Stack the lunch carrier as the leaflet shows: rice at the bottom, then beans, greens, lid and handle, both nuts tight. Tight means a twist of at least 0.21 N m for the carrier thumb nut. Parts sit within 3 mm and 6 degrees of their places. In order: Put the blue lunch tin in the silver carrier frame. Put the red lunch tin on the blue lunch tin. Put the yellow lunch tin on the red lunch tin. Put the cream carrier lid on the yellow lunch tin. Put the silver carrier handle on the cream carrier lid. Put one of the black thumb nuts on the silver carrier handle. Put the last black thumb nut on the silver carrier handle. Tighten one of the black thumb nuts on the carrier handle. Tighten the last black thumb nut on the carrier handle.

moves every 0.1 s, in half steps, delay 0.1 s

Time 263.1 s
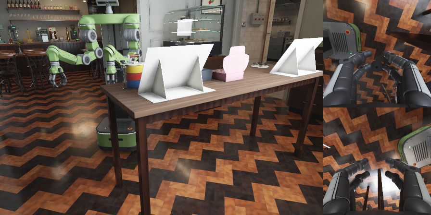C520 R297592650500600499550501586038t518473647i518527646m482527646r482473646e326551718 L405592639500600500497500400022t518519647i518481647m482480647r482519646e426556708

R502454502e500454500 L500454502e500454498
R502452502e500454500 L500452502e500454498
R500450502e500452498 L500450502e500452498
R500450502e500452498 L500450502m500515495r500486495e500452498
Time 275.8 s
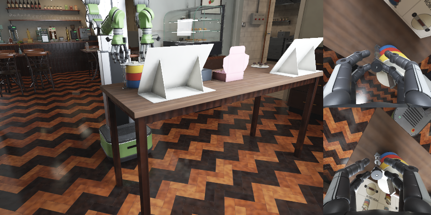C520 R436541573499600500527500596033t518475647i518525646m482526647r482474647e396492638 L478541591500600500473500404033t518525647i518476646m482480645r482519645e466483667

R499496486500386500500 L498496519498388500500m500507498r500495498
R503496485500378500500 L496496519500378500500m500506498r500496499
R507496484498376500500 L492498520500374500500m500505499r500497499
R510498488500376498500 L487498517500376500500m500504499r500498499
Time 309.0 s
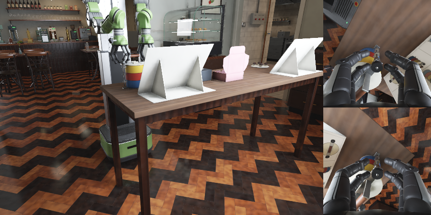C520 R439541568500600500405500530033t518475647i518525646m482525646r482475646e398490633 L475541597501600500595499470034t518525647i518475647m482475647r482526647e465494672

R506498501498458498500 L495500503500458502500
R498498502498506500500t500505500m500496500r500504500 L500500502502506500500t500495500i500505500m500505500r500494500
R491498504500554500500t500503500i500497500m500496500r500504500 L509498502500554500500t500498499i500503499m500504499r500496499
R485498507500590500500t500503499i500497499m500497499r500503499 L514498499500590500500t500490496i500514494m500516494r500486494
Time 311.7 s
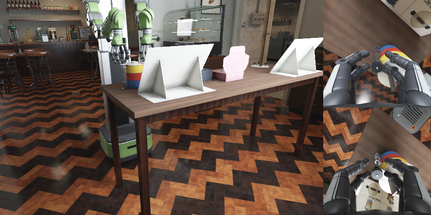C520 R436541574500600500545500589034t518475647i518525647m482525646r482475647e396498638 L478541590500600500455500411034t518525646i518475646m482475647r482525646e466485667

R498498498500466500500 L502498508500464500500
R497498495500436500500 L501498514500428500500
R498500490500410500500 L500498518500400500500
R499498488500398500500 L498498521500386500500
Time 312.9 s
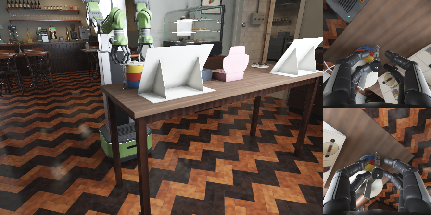C520 R439541568500600500405500530029t518477647i518523647m482523646r482477647e399490633 L474541597500600500599500487030t518523646i518477646m482477647r482523646e464494672

R495498505500522500500t500504500i500495500m500495500r500505500 L504498501500528500500t500495500i500504500m500505500r500496500
R491498508500556500500t500503499i500495498m500495498r500506498 L510498500500570500500t500499500i500501500m500501500r500499500
R490498508500578500500t500510496i500485494m500484494r500516494 L516498497500598500500t500494498i500509497m500511496r500491497
R490498510500590500500t500516493i500477489m500475489r500526488 L515500495500610500500t500487495i500520492m500522491r500480492
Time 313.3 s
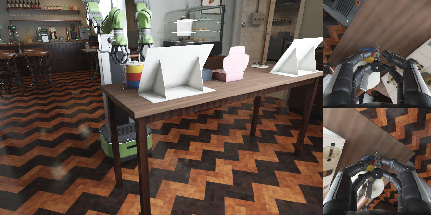C520 R437541569500600500418500558014t518484645i518515644m482520646r482480647e398491634 L476541596500600500587500450021t518518646i518481646m482479647r482521646e465493671

R490498512500594500500m500475489r500526488 L514498491500614500500t500482492i500526488m500530486r500472488
R491496516500594500500t500505498i500492497m500478491r500523490 L512498489500616500500t500489495i500517492m500527488r500475489
R493496516500592500500t500490505i500514507m500498501r500501501 L508498488500616500500t500510504i500486506m500502500r500499501
R496496517500592500500 L505496487498614500500
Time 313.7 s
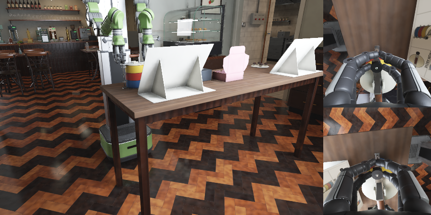C520 R436541571500600499471501596000t518490643i518505641m482520646r482481646e396495636 L478541593500600501523501403000t518509643i518495641m482480646r482519646e466489669

R499498516500584500500 L501498487498604500500t500509504i500487506m500503501r500499502
R501500514500570502500t500495501i500508502m500498500r500501500 L500498490498588500500t500507501i500491502m500501500r500500501
R502500508502544502500t500492500i500509500m500504499r500496499 L499498494500556500500t500508501i500491501m500497500r500504500
R501500504502514500500i500508500m500505499r500496499 L500500500500520500500m500496499r500504499
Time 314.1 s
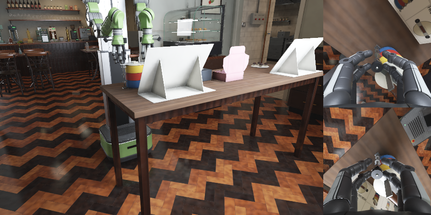C520 R436541573499600500519501598024t518479647i518520647m482521647r482478647e396497637 L478541590500600500464500407026t518521646i518479647m482478647r482522648e466486667

R500500498500476500500i500505500r500496499 L500500508500472500500r500504499
R499498494500444500500r500498500 L501498514500432500500
R498496492500422500500 L500498518500402498500
R500496490500412500500 L498498519500388498500r500499500
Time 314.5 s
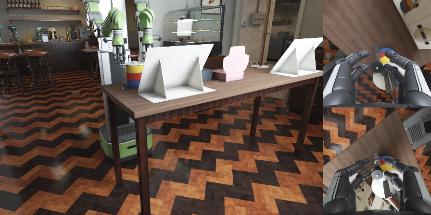C520 R436541572499600500495500600033t518475647i518525646m482525646r482475647e396496637 L478541592500600500492500400034t518525647i518475647m482475647r482526647e466487668

R504498489500408500500 L494500520500384500500
R508498488498406498500 L492500518500384500500
R510498492498406498500 L489500517500384500500
R511498494500408500500 L486498513500386500500
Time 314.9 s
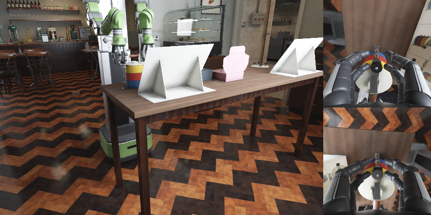C520 R437541569500600500436500576034t518475647i518525646m482525646r482474647e397493635 L477541595500600500567500426034t518525647i518475647m482475647r482525647e466491670

R509498496500416500500 L484498512500396500500
R508498498500430498500t500503500i500497500m500497500r500503500 L487498507500412500500t500496500i500503500m500503500r500497500
R506496501500456498500t500505500i500495500m500495500r500505500 L491498504500446500500t500494500i500505500m500505500r500495500
R500498502498486500500t500505500r500505500 L497498503500482500500t500494500i500505500m500501500r500494500
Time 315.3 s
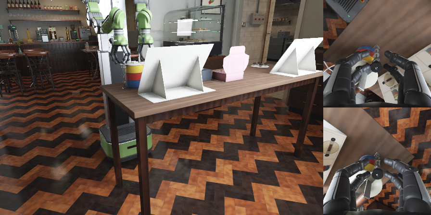C520 R439541568500600500404500529029t518478647i518522646m482523646r482477647e398490633 L474541597500600500599500487028t518521647i518477647m482477647r482523647e464495672

R497498503498524500500t500504500i500496500m500495500r500505500 L504498501500530500500t500498499i500502499m500502499r500498499
R491498506500556500500t500503499i500496498m500495498r500505498 L512498499500568500500t500493498i500510497m500510497r500490497
R490498508500578500500t500509496i500485494m500484494r500516494 L514498497500596500500t500488495i500517493m500519493r500482493
R488500511500588500500t500516493i500476489m500474489r500526488 L515498495500610500500t500484493i500524490m500526490r500475489
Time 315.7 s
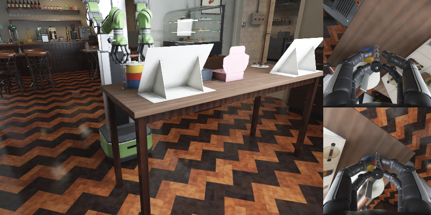C520 R437541568500600500418500558015t518484645i518515644m482520646r482480646e398491634 L476541596500600500587500451009t518513645i518487644m482479646r482519646e465493671

R491498514500594500500t500515493i500479490m500473488r500527487 L512498491500616500500t500506502i500494503m500503501r500499501
R491498516500594500500t500507497i500490495m500475489r500524489 L510498490500616500500m500503501r500499501
R495498515500594500500t500490505i500515507m500498501r500501501 L508498488500616500500t500509504i500488505m500504501
R498498517500592500500 L505500487500616500500m500505499
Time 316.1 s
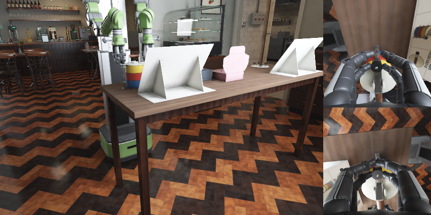C520 R436541570500600499463501593000t518492642i518503640m482519646r482481646e397494636 L478541594500600500533500406016t518517646i518485646m482479647r482521647e466490670

R499498516500584500500 L501500487500604500500m500506499r500496499
R499500513500570502500t500494501i500508502m500499500r500500501 L500500490498588500500t500503500i500496500m500503499r500498499
R500500508502544500500t500492500i500509501m500504500r500496500 L499500494498556500500t500507500i500492500m500498499r500503499
R499500506502518500500m500505500r500495499 L500500500500524500500m500497499
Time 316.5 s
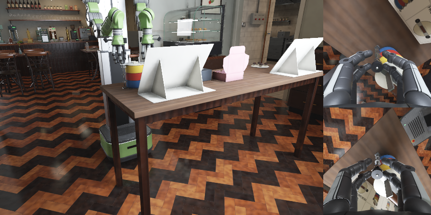C520 R436541573499600499517501598022t518480647i518519646m482521647r482479648e396497637 L478541591500600500466500406023t518520647i518481646m482479648r482522648e466486667

R501498504500504500500m500505500 L497500503500506500500m500497499r500503499
Rr500498499 Lm500497499r500502499
R498498502 Lm500498500
Rm500500499
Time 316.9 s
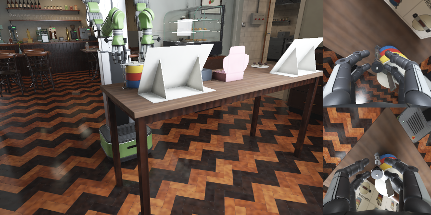C520 R436541573500600500521500598034t518475646i518525647m482526647r482475646e396497637 L478541590500600500461500408034t518525647i518475646m482476646r482525646e466486667

hold
Lr500500501
R500498500500484500500 L501498506500480500500
R499498494500456500500 L502498510500446500500
R498496492500428500500 L501498516500416500500r500499500
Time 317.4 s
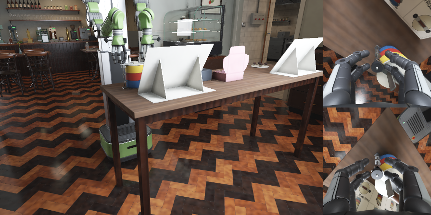C520 R436541573500600500514500599034t518475646i518525647m482525646r482475646e396497637 L478541591500600500470500405034t518525647i518475646m482475647r482526647e466487667

R500498490500412500500 L500498518500396500500
R504498489500404500500 L496498519500386498500
R506498489500402500500 L492498520500384500500
R510496490498402498500 L490498519500384500500
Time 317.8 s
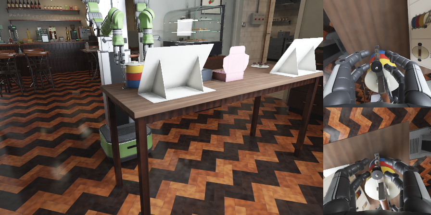C520 R436541570500600500453500588034t518475646i518525647m482525646r482475646e397493635 L478541594501600500542500409034t518525647i518475646m482475647r482525647e466491670

R510498492498402498500 L488498513500384500500
R511498496500408500500 L486500511500390500500
R510498498500418500500 L486498509500402500500
R508498500500440500500t500505500i500494499m500496500r500504500 L489498506500428500500t500494500i500505500m500505500r500495500
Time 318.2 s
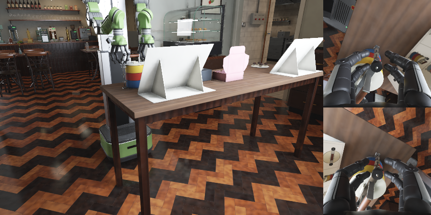C520 R438541568500600500408500540034t518475646i518525647m482525646r482475646e398490633 L475541596500600500594499466034t518525647i518475646m482475647r482525647e465494672

R504498501498468500500 L495498503500462500500
R498496502498506498500t500505500i500494500m500496500r500504500 L500500502500506502500t500495500m500505500r500495500
R493498506500546498500t500503500m500496500r500504500 L508498500500550500500i500501500m500501500r500498500
R490500508500576500500t500501500i500499500m500499500r500501500 L514498499500584500500t500495498i500507498m500508497r500492497
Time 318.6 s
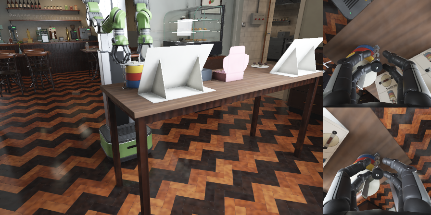C520 R439541568501600499404501528023t518480646i518519647m482522646r482478646e398490634 L474541596500600500598500482024t518519647i518479646m482479647r482521647e465494672

R488500511500592500500t500505498i500492497m500491497r500509497 L515498495500606500500t500490496i500515495m500516494r500484494
R488498513500600500500t500512495i500482492m500481493r500519493 L515498493500614500500t500488495i500518493m500520492r500481492
R489498515500602500500t500516493i500477489m500475489r500525489 L512498489500616500500t500493497i500511495m500519493r500483493
R491498516500604502500t500511495i500484492m500477490r500523490 L508498488500618500500t500509504i500490505m500503501r500499501
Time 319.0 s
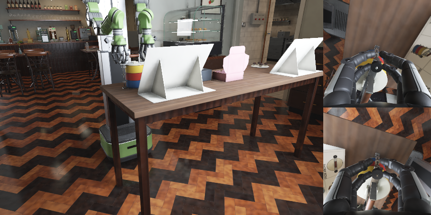C520 R437541569500600499433501575008t518486644i518511644m482520646r482480646e397493635 L477541595500600500568500427002t518510643i518492642m482479646r482519646e466492671

R494498518500604500500t500490504i500514506m500499501r500501501 L505496487498618500500t500510504m500503501
R498498517500598500500 L503498487498610500500m500504500
R499498516502586500500t500492504m500498501r500502501 L500500490498598500500i500496501m500506499r500497500
R501498512502562500500t500491501i500512502m500504500r500497500 L498500492500572498500t500506500i500493500m500500499r500502499
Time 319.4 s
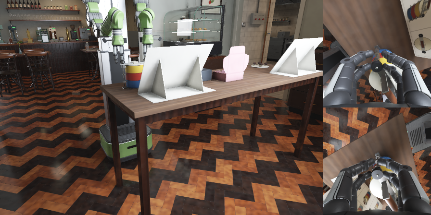C520 R435541572500600499499501600011t518485645i518512645m482520647r482479647e396496637 L478541592500600500494500400018t518517646i518483647m482479648r482521647e466488668

R499500506500534500500t500492501i500509501m500506500r500495500 L499500496500540498500t500507500i500492500m500497499r500504499
R500498500500496500500t500494500m500506500r500495499 L499500504500496500500t500506500m500496499r500504499
R499498496500456500500m500503500r500497500 L499498513498450500500i500497500
R498498492500424500500m500501500r500500499 L499498516498414500500r500501500
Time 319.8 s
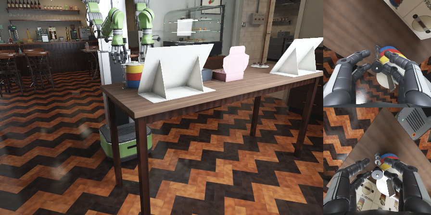C520 R436541573500600500521500598033t518475647i518524647m482525647r482475647e396497637 L478541591500600500469500405033t518524646i518475647m482476647r482525647e466487667

R500498490500406500500m500499500r500501500 L498498521500394500500
R503498487500400500500 L498498519500386500500
R506498489500398500500 L494500518500384500500
R510498490498398500500 L489500517500384500500
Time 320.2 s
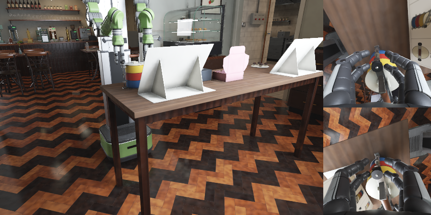C520 R436541571500600500466500594034t518475646i518525647m482525647r482475647e397494635 L478541594500600500532499405034t518525646i518475647m482475646r482526647e466490670

R510498492498396500500 L487498515500384500500
R511496494500402500500 L486498513500390500500
R510496498500414498500 L488498509500402502500
R508498500500438498500t500505500i500495500m500494500r500505500 L489498506500428502500t500495500i500506500m500505500r500495500
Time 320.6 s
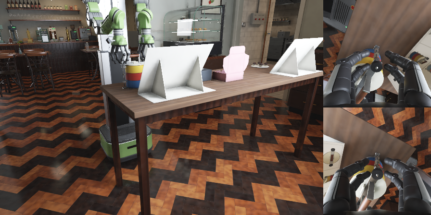C520 R438541568500600500409500541034t518475646i518525647m482525647r482475647e398490633 L475541596501600500594499466034t518525646i518475647m482475646r482526647e465494672

R504500501498466500500 L495498503502462500500
R500498502498506500500t500505500i500495500m500494500r500505500 L500498502502506500500t500495500i500506500m500505500r500495500
R493498506500544500500t500502500i500496499m500496499r500504499 L508498500500550500500t500499500i500502500m500501500r500499500
R489498506500576500500t500509497i500486495m500484494r500515495 L512500497500584500500t500494498i500510497m500510497r500491497
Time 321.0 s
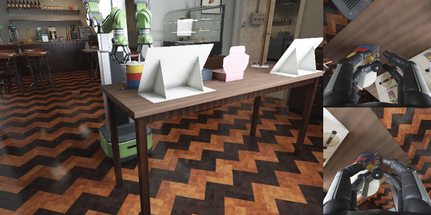C520 R439541568500600500404500528023t518480646i518520647m482521647r482479647e398490634 L474541597500600501598500481023t518520646i518481647m482479647r482521647e465494671

R488498509500594500500t500515493i500477489m500474488r500525489 L515500495500604500500t500488495i500519492m500520492r500480492
R488498513500600500500t500514493i500479490m500473487r500526488 L515498493500614500500t500484493i500523488m500526488r500475488
R489498515500602500500t500493503i500510505m500498500r500502500 L512498491498616500500t500491496i500514493m500523490r500477490
R491496516500602500500i500515507 L510496488498618500500t500509504i500485506m500502500r500499501
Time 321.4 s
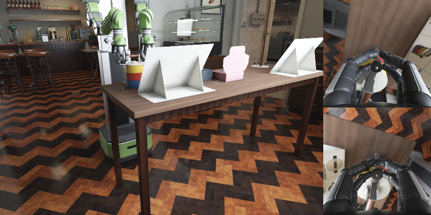C520 R436541570500600500440500580000t518491642i518503640m482519646r482481646e397494635 L477541595500600501560500420000t518509642i518497640m482480646r482519645e466491670

R496496517500604500500t500492504 L507496486500618500500m500502501
R498498519500598500500 L503498487500610500500t500508504m500503501r500498501
R499500516500586500500m500495499r500504499 L499500488498598500500e501476485
R501500512500562500500t500494500i500507500m500502499r500498499 L496500493498572500500t500507501i500492501m500499500r500503500
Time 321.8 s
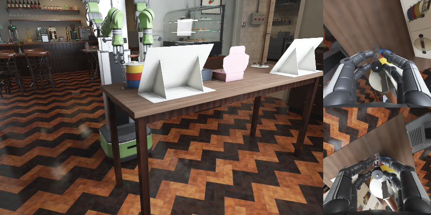C520 R435541573500600499507501600019t518482646i518517646m482521647r482479647e396497637 L478541591500600501485501401019t518518646i518483646m482479648r482521647e466486667

R502498508502534502500t500493500i500507500m500504499r500496499 L498498498498538500500t500507500i500492500m500496499r500504499
Ri500506500m500504499r500496499 L498498502500514500500i500494500r500504499
R498498502500502500500 Lr500503499
hold
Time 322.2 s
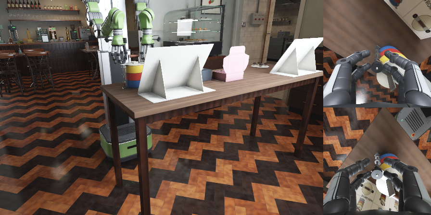C520 R436541574499600500529500596033t518475646i518524646m482524646r482476646e396497637 L478541590500600500460500408033t518525647i518476646m482476647r482525647e466485667

Lr500500499
Lr500499500
R500498500500484500500
R499498496500458500500
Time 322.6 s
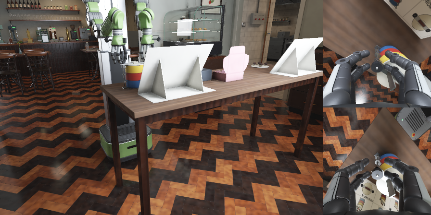C520 R436541573500600500528500596034t518475646i518525646m482525646r482475646e396497637 L478541590500600500461500408034t518525647i518475646m482475647r482526646e466485667

R498498492500434500500
R500498490500418500500
R502498489500410500500
R504498489500408500500
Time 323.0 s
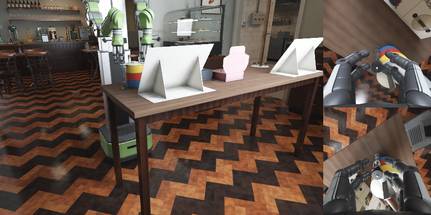C520 R436541571500600500480500598034t518475646i518525646m482525646r482475646e397494636 L478541590500600500461500408034t518525647i518475646m482475647r482525646e466485667

R506498490498406500500
R509498492498406498500
R509498496500412498500
R509496496500424500500
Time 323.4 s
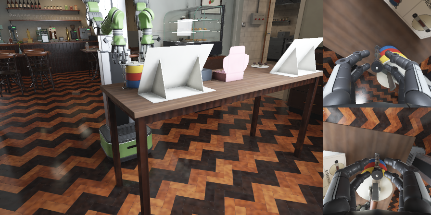C520 R437541569500600500424500565034t518475646i518525646m482525646r482475646e397491634 L478541590500600500461500408034t518525647i518475646m482475647r482525646e466485667

R508498498500444500500t500505500i500495500m500496500r500504500
R504498501500470500500
R498498502498502500500t500505500i500495500m500496500r500504500
R495496503498536500500t500503500i500496500m500496500r500504500
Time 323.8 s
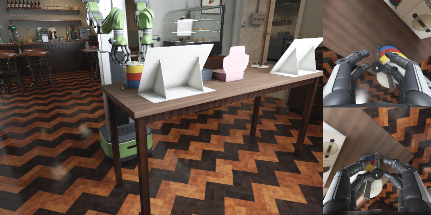C520 R438541568500600500407500537025t518479646i518521646m482522646r482477646e398490634 L478541590500600500461500408034t518525647i518475646m482475647r482525646e466485667

R491498508500560500500t500503499i500495499m500495499r500505499
R490498510500574498500t500510496i500485494m500483494r500516494
R490500512500580500500t500517492i500475488m500473488r500526488
R490498512500584500500m500474488r500526488
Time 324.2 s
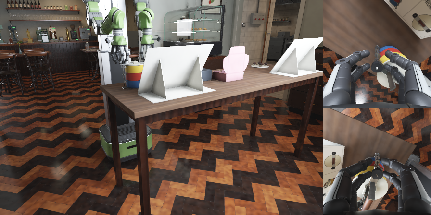C520 R437541569500600500426500567013t518484645i518514645m482520646r482480646e397492635 L478541590500600500461500408034t518525647i518475646m482475647r482525646e466485667

R493498514500584500500t500505498i500492497m500479491r500522491
R495498513500582500500t500490505i500515506m500499501r500502501
R497496513500578500500
R499498513500570500500i500513505r500502501
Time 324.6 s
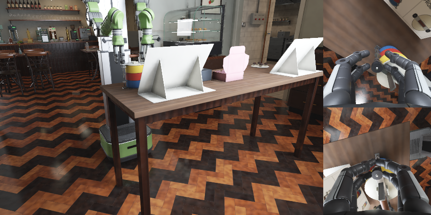C520 R436541571500600499475501597000t518490643i518505642m482519646r482480646e396495636 L478541590500600500461500408034t518525647i518475646m482475647r482525646e466485667

R500500510500550500500t500491501i500511502m500503500r500497500
R499500506502526500500t500492500i500509501m500505500r500495500
R499500504502510502500t500494500m500505500r500495500
Ri500503500m500503500r500497500
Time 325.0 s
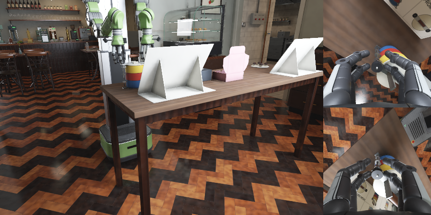C520 R435541573500600500512500599031t518476646i518523647m482524647r482476647e396497637 L478541590500600500461500408034t518525647i518475646m482475647r482525646e466485667

Rm500500499r500499499
hold
Rr500501500
R500498500498482498500 L499498506500480500500
R501498496500452498500 L501500512500444500500
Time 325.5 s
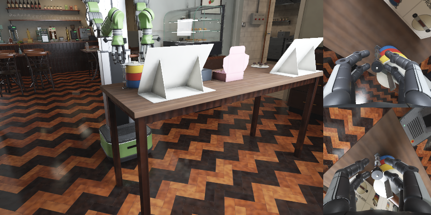C520 R435541573499600500512500599034t518475647i518525647m482525646r482475647e396496637 L478541590500600500461500408034t518525647i518475646m482475647r482525646e466485667

R502496491500424500500 L501500516500412500500
R504496489500408500500 L500500518500392500500
R508498488498400500500 L496498519500382500500
R508498490498396500500 L492498520500380500500
